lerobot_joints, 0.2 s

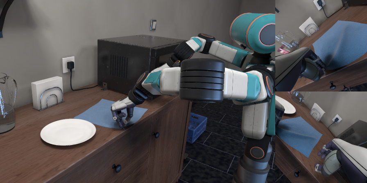R joints 110 17 -91 116 -115 87 -91, 477 81 106, 0 0 -100, 98 18 0, 24, tips 16 28 122, 24 67 123, 6 67 123, -9 31 78, -18 32 70. L joints -20 108 16 127 57 -52 72, 485 344 25, 0 0 -100, -98 -18 0, 0, tips 17 -40 122, 23 -55 121, 8 -50 124, -8 -28 64, -17 -31 56. Torso joints 291. Camera -11 1028 469, 50 -80 -34, -83 -55 6
{"right_j1.pos": 109.7, "right_j2.pos": 17.4, "right_j3.pos": -90.9, "right_j4.pos": 115.5, "right_j5.pos": -115.5, "right_j6.pos": 86.6, "right_j7.pos": -90.8, "right_grip.pos": 26, "right_thumb_x.pos": 15.5, "right_thumb_y.pos": 27.8, "right_thumb_z.pos": 122.4, "right_index_x.pos": 23.8, "right_index_y.pos": 67.1, "right_index_z.pos": 122.7, "right_middle_x.pos": 5.9, "right_middle_y.pos": 67.4, "right_middle_z.pos": 123.0, "right_ring_x.pos": -8.8, "right_ring_y.pos": 31.4, "right_ring_z.pos": 78.4, "right_little_x.pos": -18.3, "right_little_y.pos": 31.9, "right_little_z.pos": 70.5, "left_j1.pos": -20.4, "left_j2.pos": 107.7, "left_j3.pos": 15.9, "left_j4.pos": 127.1, "left_j5.pos": 57.1, "left_j6.pos": -52.5, "left_j7.pos": 72.0, "left_grip.pos": 0, "left_thumb_x.pos": 17.1, "left_thumb_y.pos": -39.6, "left_thumb_z.pos": 122.1, "left_index_x.pos": 22.8, "left_index_y.pos": -54.6, "left_index_z.pos": 121.1, "left_middle_x.pos": 8.1, "left_middle_y.pos": -49.6, "left_middle_z.pos": 124.0, "left_ring_x.pos": -7.8, "left_ring_y.pos": -28.4, "left_ring_z.pos": 64.2, "left_little_x.pos": -16.9, "left_little_y.pos": -31.0, "left_little_z.pos": 56.5, "t1.pos": 291.2}

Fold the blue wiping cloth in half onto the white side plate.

{"right_j1.pos": 109.2, "right_j2.pos": 17.0, "right_j3.pos": -91.3, "right_j4.pos": 114.9, "right_j5.pos": -116.1, "right_j6.pos": 86.2, "right_j7.pos": -90.8, "right_grip.pos": 26, "right_thumb_x.pos": 15.4, "right_thumb_y.pos": 27.9, "right_thumb_z.pos": 122.4, "right_index_x.pos": 23.8, "right_index_y.pos": 67.2, "right_index_z.pos": 122.7, "right_middle_x.pos": 5.9, "right_middle_y.pos": 67.3, "right_middle_z.pos": 123.0, "right_ring_x.pos": -9.1, "right_ring_y.pos": 31.2, "right_ring_z.pos": 77.6, "right_little_x.pos": -17.6, "right_little_y.pos": 32.0, "right_little_z.pos": 70.6, "left_j1.pos": -20.5, "left_j2.pos": 107.8, "left_j3.pos": 15.9, "left_j4.pos": 127.0, "left_j5.pos": 57.1, "left_j6.pos": -52.5, "left_j7.pos": 72.1, "left_grip.pos": 0, "left_thumb_x.pos": 16.7, "left_thumb_y.pos": -53.5, "left_thumb_z.pos": 116.3, "left_index_x.pos": 22.7, "left_index_y.pos": -54.1, "left_index_z.pos": 121.2, "left_middle_x.pos": 5.9, "left_middle_y.pos": -41.3, "left_middle_z.pos": 120.0, "left_ring_x.pos": -8.0, "left_ring_y.pos": -28.3, "left_ring_z.pos": 62.7, "left_little_x.pos": -16.2, "left_little_y.pos": -30.9, "left_little_z.pos": 57.8, "t1.pos": 291.2}
